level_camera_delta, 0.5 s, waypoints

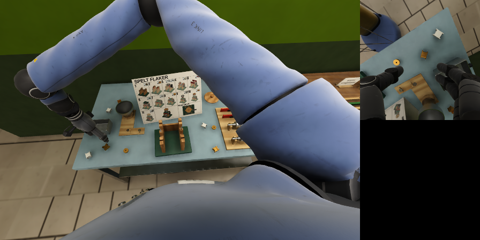R -430 633 313, 0 100 -1, -87 1 50, 79, tips 0 -51 177, 15 50 178, -15 50 178. Base. Camera 774, 0 84 54, 100 0 0

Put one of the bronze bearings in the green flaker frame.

R490560498501525500480t500509500i500490500m500490500
